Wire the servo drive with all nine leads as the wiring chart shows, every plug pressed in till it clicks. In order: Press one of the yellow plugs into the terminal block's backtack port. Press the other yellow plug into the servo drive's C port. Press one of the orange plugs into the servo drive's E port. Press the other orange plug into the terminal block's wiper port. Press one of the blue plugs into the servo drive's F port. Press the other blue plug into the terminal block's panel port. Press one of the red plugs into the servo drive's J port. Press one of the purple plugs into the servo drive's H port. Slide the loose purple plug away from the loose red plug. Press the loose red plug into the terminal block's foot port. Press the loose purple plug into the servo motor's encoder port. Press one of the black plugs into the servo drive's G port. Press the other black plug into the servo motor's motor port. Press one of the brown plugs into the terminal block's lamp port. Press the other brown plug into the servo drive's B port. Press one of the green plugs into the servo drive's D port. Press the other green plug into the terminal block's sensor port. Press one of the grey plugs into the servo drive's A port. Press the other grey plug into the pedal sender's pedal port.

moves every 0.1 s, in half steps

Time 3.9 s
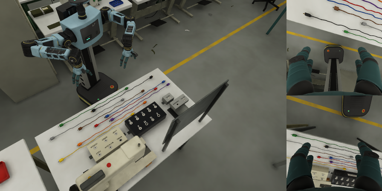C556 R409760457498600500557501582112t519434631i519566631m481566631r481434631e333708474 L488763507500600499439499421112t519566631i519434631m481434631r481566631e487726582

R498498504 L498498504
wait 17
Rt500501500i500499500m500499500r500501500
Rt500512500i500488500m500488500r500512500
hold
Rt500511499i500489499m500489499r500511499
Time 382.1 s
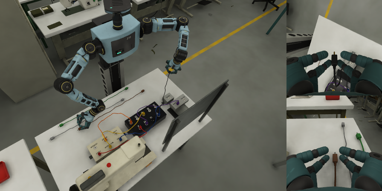C556 R401815387432549446437497577020t519481609i519518608m481521631r481479631e395725414 L575766491487597520585521453024t519520609i519480609m481487629r481514629e589706556

L552460460465520513500
L553466457464518512500
L554472455464518512500
L556480451465518513500
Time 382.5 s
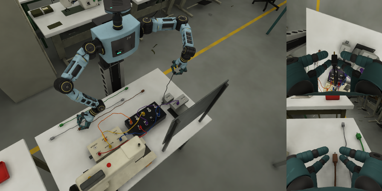C556 R401815387432549446437497577020t519481609i519518608m481521631r481479631e395725414 L584761483480598502578517440024t519520609i519480609m481487629r481514629e588705558

L558486447466518511500
L560496438468516512500
R499500502e501500498 L560502429469514510500e506502454
L558512414472514509500
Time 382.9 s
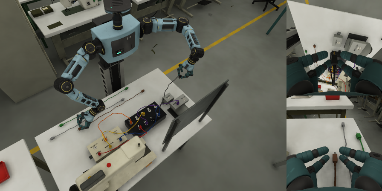C556 R402815388432549446437497577020t519481609i519518608m481521631r481479631e395725414 L594760472473595488570511430024t519520609i519480609m481487629r481514629e589706554

L556516405472514509500
L552524403472514509500
L549528406472514509500
L541532418472512507500
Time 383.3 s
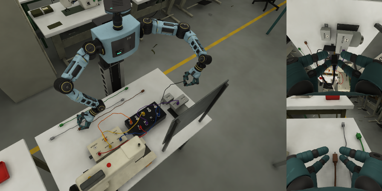C556 R402815387432549446437497577020t519481609i519518608m481521631r481479631e395725414 L602763457466591477564505424024t519520609i519480609m481487629r481514629e590709540

L530538430475510506500
L516554443482508505500
L506574454490504502500
L498586466
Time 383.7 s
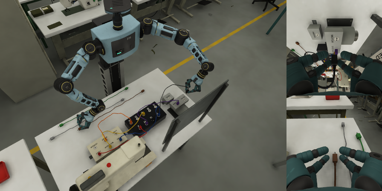C556 R401815388432549446437497577020t519481609i519518608m481521631r481479631e395725414 L606773446461587469560499420024t519520609i519480609m481487629r481514629e587714528

L497588479
L496574489
L496556498
L497534501
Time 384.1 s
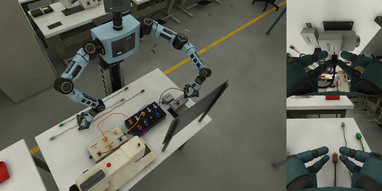C556 R401815387432549446437497577020t519481609i519518608m481521631r481479631e395725414 L606784443461587469560498420024t519520609i519480609m481487629r481514629e585720522

hold
hold
hold
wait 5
L496498503
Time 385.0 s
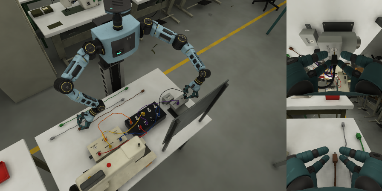C556 R401815387432549446437497577020t519481609i519518608m481521631r481479631e395725414 L606786443462587469560498420024t519520609i519480609m481487629r481514629e584721522

hold
hold
L498498504
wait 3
L498500504
L498502504
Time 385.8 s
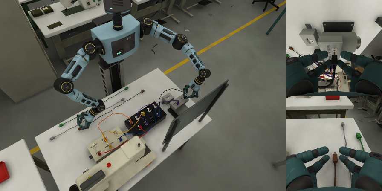C556 R401815387432549446437497577020t519481609i519518608m481521631r481479631e395725414 L605786443462587469560498420024t519520609i519480609m481487629r481514629e584721522

L498504504
L499504502
L499504502
hold
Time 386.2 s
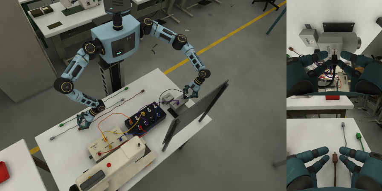C556 R401815387432549446437497577020t519481609i519518608m481521631r481479631e395725414 L606787443462587469560498420024t519520609i519480609m481487629r481514629e584721522

L498502504
L498504504
L498504504
L499504502
